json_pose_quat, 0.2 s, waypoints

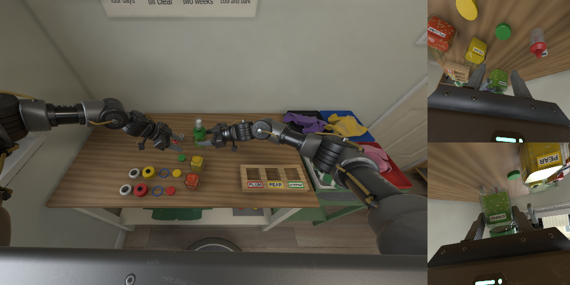R 596 63 118, 17 88 -45, -98 19 -1, 58. L 558 169 119, 18 -57 -80, 96 27 3, 54. Base. Camera 126 2 682, 62 1 -79, 2 -100 0
{"right": {"position": [0.596, 0.063, 0.118], "rotation": [0.408, -0.542, 0.655, 0.333], "gripper": 0.058}, "left": {"position": [0.558, 0.169, 0.119], "rotation": [0.260, 0.578, 0.752, -0.182], "gripper": 0.054}, "base": [0.000, 0.000, 0.000]}

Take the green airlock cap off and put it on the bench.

{"right": {"position": [0.596, 0.062, 0.118], "rotation": [0.409, -0.541, 0.654, 0.334], "gripper": 0.045}, "left": {"position": [0.559, 0.166, 0.153], "rotation": [0.387, 0.531, 0.704, -0.269]}}
